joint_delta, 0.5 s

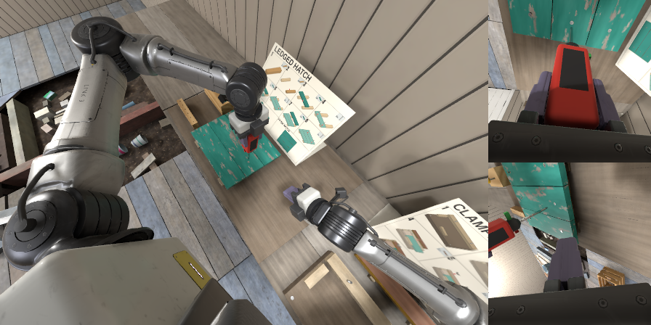R joints 72 39 -93 132 51 -47 -63, 377 -2 205, 19 68 -71, -19 -68 -71, 0. L joints 94 54 -94 125 95 -81 146, 413 196 274, -3 -13 -99, 96 -26 0, 42. Torso joints 344. Base. Head 41 68. Camera 203 38 709, 28 25 -93, 66 -75 0

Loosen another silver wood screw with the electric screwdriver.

R500499500499500501500500 L471499487498465520499489 B500500500
